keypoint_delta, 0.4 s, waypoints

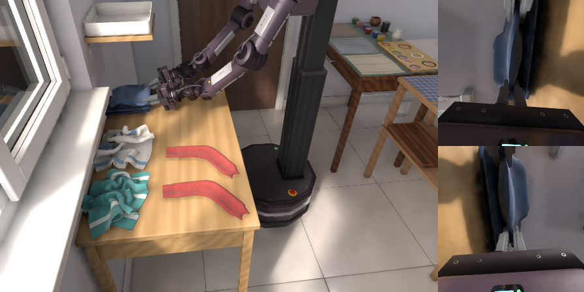R -335 769 1375, -92 29 -28, -29 -96 -4, 8. L -318 770 1245, -96 29 6, 29 96 3, 8. Base. Camera 1577, 0 64 77, 100 0 0

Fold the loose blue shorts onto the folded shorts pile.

R512503500498494500502502500 L512500500499496500501504500 B500500500
